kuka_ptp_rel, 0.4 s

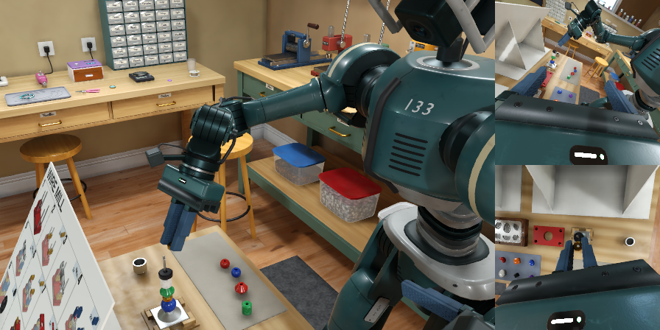R joints 70 23 -65 103 -125 88 41, 518 -19 165, 43 23 -87, 48 -88 0, 17. L joints -7 42 38 112 127 -93 134, 338 314 246, 24 -96 -17, -95 -27 17, 110. Torso joints 431. Base. Camera 597 636 630, -28 -85 -44, -95 31 0

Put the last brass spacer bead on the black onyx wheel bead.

R: PTP_REL {A1 0.16, A2 -0.61, A3 -0.12, A4 -1.40, A5 -0.10, A6 -0.46, A7 -0.63}
R: GRIP(8.6)
L: PTP_REL {A1 0.03, A2 0.01, A3 -0.04, A4 -0.09, A5 -0.01, A6 -0.02, A7 -0.04}
